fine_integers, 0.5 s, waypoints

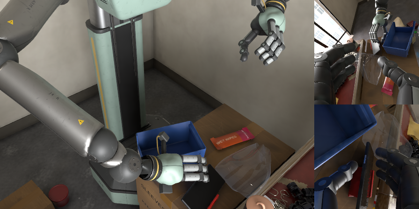R 573 -206 45, 24 78 -58, 62 33 71, 32, tips 0 -25 145, 23 24 147, 0 24 147, -23 24 147. L 518 42 293, 31 -82 -48, -87 -4 -49, 39, tips 0 29 145, 23 -28 147, 0 -28 147, -23 -28 147. Camera 859 -576 711, -57 47 -67, 64 77 -1
57293,-20611,4496,-10770,-24820,-13953,3174,0,-2532,14518,2303,2414,14667,0,2412,14667,-2303,2410,14666,51771,4204,29289,15246,-19280,13927,3925,0,2927,14501,2303,-2768,14679,0,-2768,14679,-2303,-2768,14679

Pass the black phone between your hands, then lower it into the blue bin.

59038,-17627,2281,-10802,-24835,-13965,3172,0,-2525,14526,2303,2422,14661,0,2422,14661,-2303,2421,14661,51754,4212,29302,15238,-19281,13930,3953,0,2953,14549,2303,-2858,14675,0,-2858,14675,-2303,-2858,14675
